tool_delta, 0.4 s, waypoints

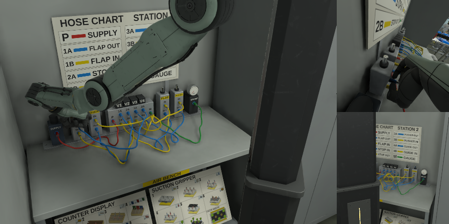R -396 644 1107, -12 95 29, 92 -1 39, 5, tips 21 39 128, 24 75 131, 8 52 86, -13 50 75. Base. Camera 733, 0 46 89, 100 0 0

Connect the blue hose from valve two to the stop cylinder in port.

R492504475500500500507t501495500i499504500m500501504r500498505 B500500500
